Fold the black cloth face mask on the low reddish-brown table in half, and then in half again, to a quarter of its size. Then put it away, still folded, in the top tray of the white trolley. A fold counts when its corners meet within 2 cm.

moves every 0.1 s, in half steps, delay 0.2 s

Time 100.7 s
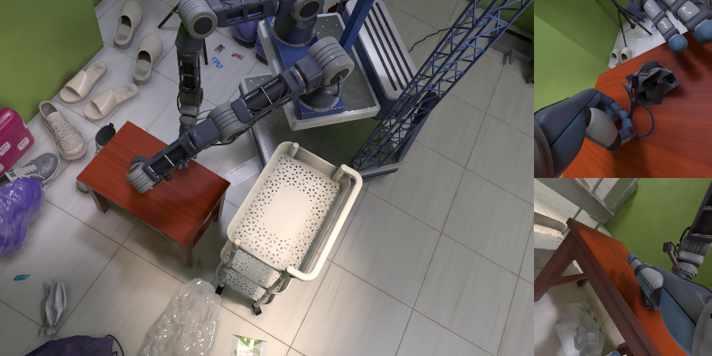C564 R483872439502595468484469406026t546587562i523622580m503629586r485622582e487758498 L445872418500600500530500405000t515468591i516457593m505464562r492466555e514789426

hold
Lm500500497
Lm500500497r500500498
Lr500500498
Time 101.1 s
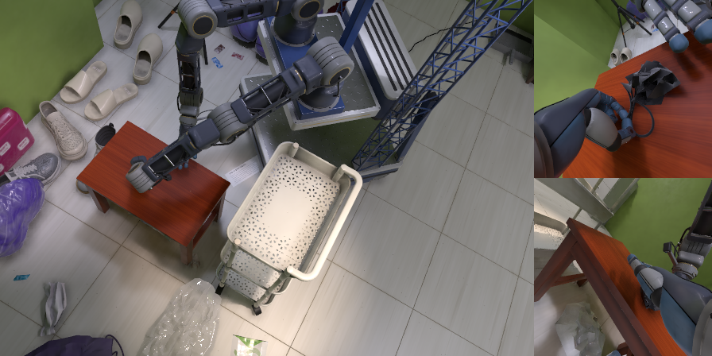C564 R483872439502595468484469406026t546587562i523622580m503629586r485622582e487758498 L445872418500600500530500405000t515469590i517457592m505464559r492466553e514789426

Lm500500497r500500498
Lr500500498
Lr500499498
Lm500499499
L502496500500498500500m500499499r500499499
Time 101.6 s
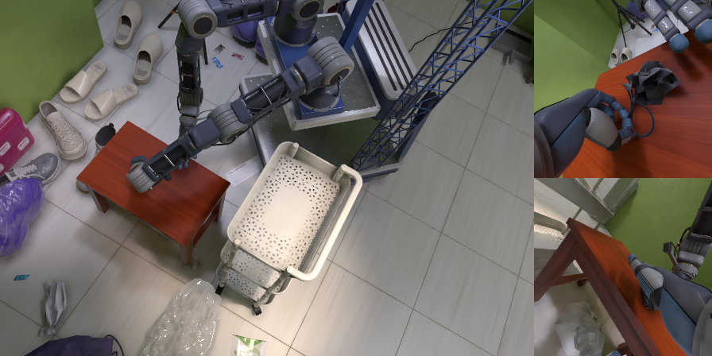C564 R483872439502595468484469406026t546587562i523622580m503629586r485622582e487758498 L445872418500600500530500405000t515468590i517457592m505463555r492466549e514789426

L502494500500490500500r500499499
L500490500500482500500
L499486498500472500500
L495486497500466500500
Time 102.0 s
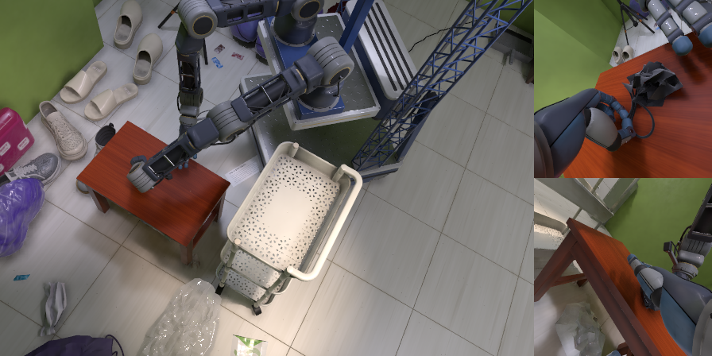C564 R483872439502595468484469406026t546587562i523622580m503629586r485622582e487758498 L445871418500600500537500407000t515468590i517457592m505462554r492464548e513782424

L493488496500464500500
L490492498500464502500
L492494498500470502500i500505497
L497496497500478500500
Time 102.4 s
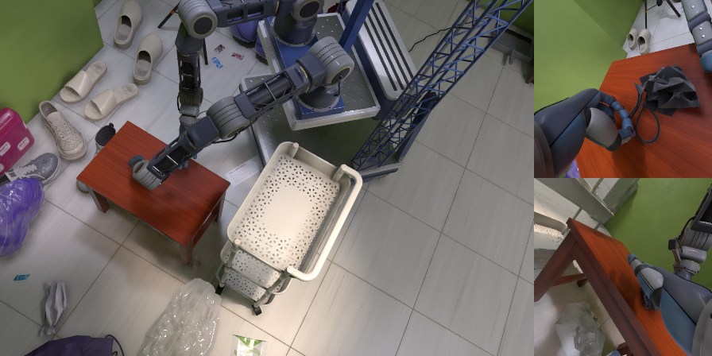C564 R483872439502595468484469406026t546587562i523622580m503629586r485622582e487758498 L444869417500600500560500420000t515468590i517457592m505462554r492464548e514770419

L499496498
hold
L500498502500500500500
hold
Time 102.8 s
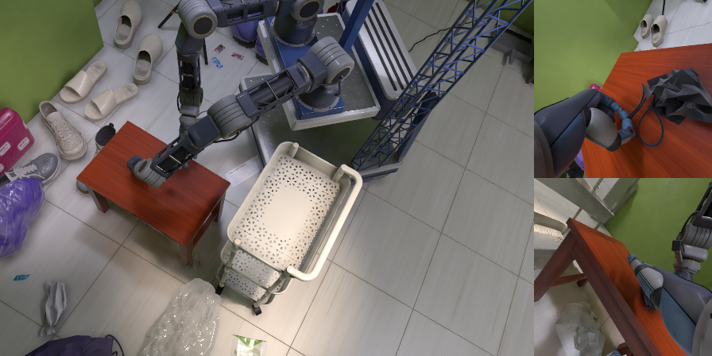C564 R483872439502595468484469406026t546587562i523622580m503629586r485622582e487758498 L443869417500600500568500426000t515468591i516457592m505462554r492464548e514768418

R498498500
R485494501506500501500
R471488501510500502500
R456482502516502504500
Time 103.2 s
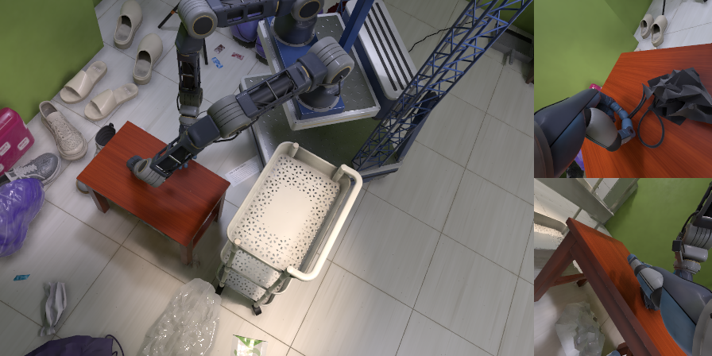C564 R482872439502595470484471406026t546587562i523622580m503629586r485622582e487757498 L443869417500600500568500426000t515468591i516457592m505463554r492464548e514768419

R448482504519502505500
R442480502519502505500
R442480502519502505500
R446482503519500505500
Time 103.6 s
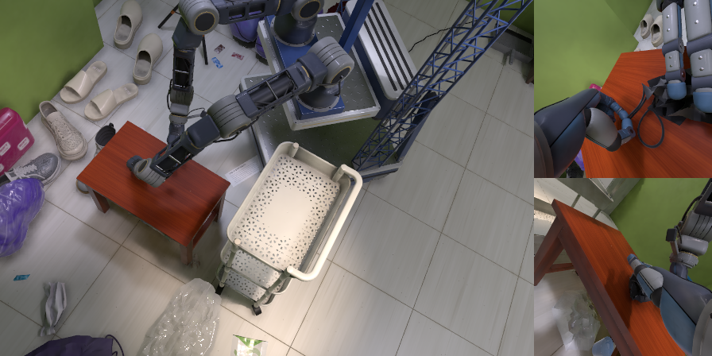C564 R471869440499598483484483403026t546587562i523622580m503629586r485622582e488751497 L443869417500600500568500426000t515468591i516457592m505463554r492464548e514768419

R452488503517500504500
R467502502512502503500
R484514500
R496520501
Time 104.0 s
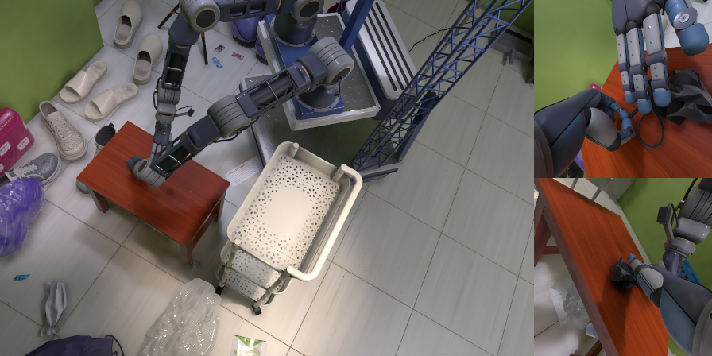C564 R460867441496600495483494402026t546587562i523622580m503629586r485622582e488749497 L443869417500600500568500426000t515468591i516457592m505463554r492464548e514768419

R500522502
R502524500
R500522500
R500516500
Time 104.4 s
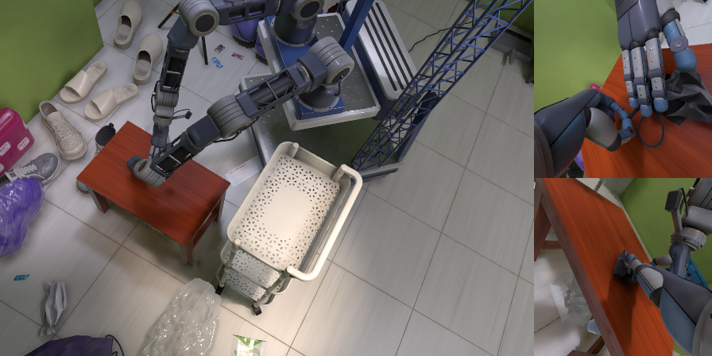C564 R460872441496600495483495402026t546587562i523622580m503629586r485622582e488755496 L443869417500600500568500426000t515468591i516457592m505463554r492464548e514768419

R500510500
R502506500
hold
hold
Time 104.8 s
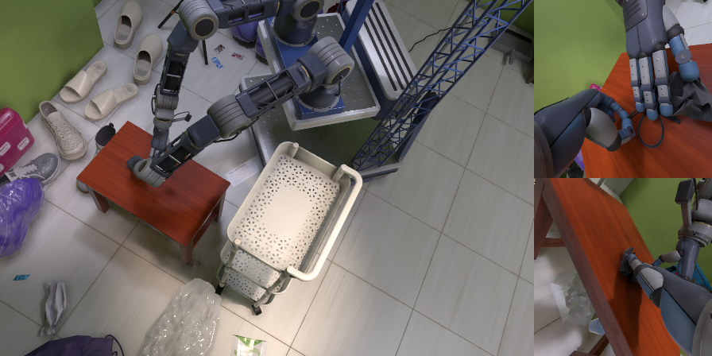C564 R460875441496600495483495402026t546587562i523622580m503629585r485622582e487758496 L443869417500600500568500426000t515468591i516457592m505463554r492464548e514768419

hold
R501500502
R501502502m501499500
R501502502
R501502502m501498501
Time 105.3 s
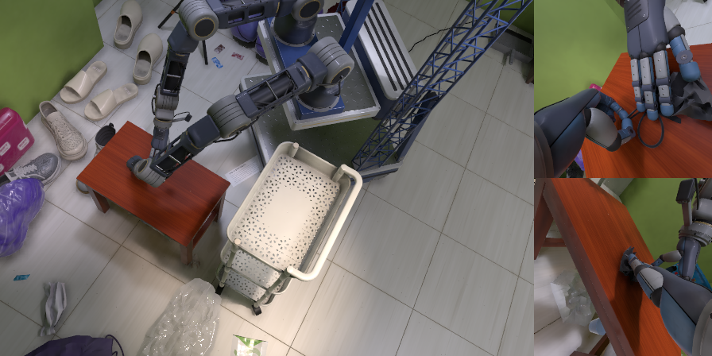C564 R460876441496600495483494402027t546587562i523622580m503630584r485622582e487758496 L443869417500600500568500426000t515468591i516457592m505463554r492464548e514768419

R501502502m501498502
R501502502
hold
R501500502502500500500i500499500r500499501
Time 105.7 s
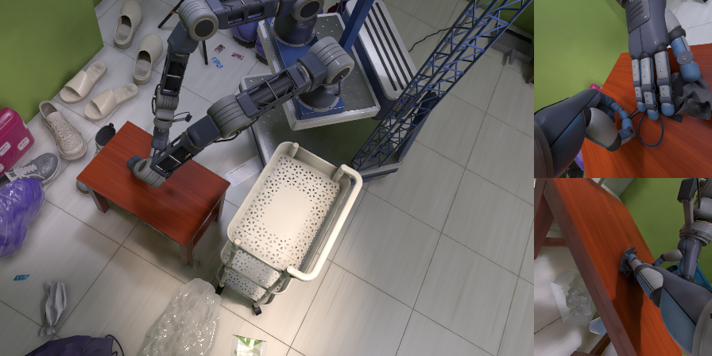C564 R460876441496600495483494402027t546587562i523622580m504630583r485622581e487758496 L443869417500600500568500426000t515468591i516457592m505463554r492464548e514768419

Rm500497503
Ri500498502
Rm500497504r500499501
Rm500497504
Rm500496505 L501498496500498500500
Rr500499501 L498502489500496500500
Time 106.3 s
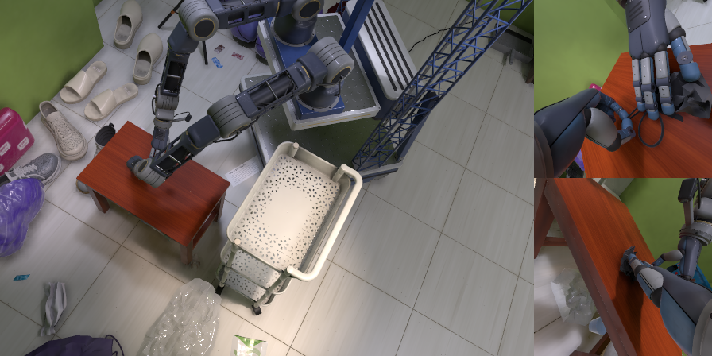C564 R460876441496600495483494402026t546587562i523621581m504630584r485622581e487758496 L443869417500600500568500426000t515468591i516457592m505463554r492464548e514768419

Rm499496505 L498506483500496500500
L501506480500496500500
Rm499496505 L501504480500494502500
Rm500495506 L503502480500494502500
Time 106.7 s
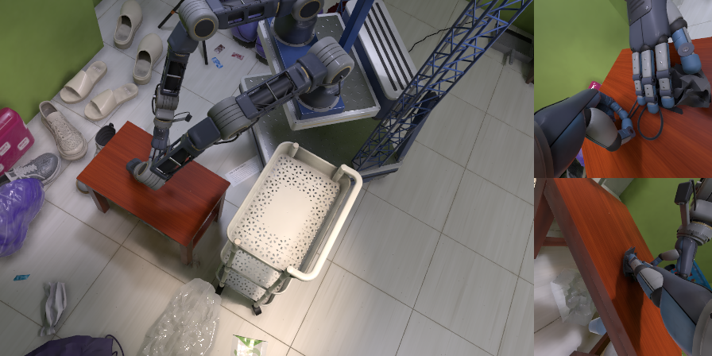C564 R460876441496600495483494402026t546587562i523621581m504630584r485621582e487758496 L443871414500600500570500428000t515468591i516457592m505463554r492464548e514771418

L503500480500494500500
Rr500501500 L503500480500494500500
L504500484500496500500
L503498488
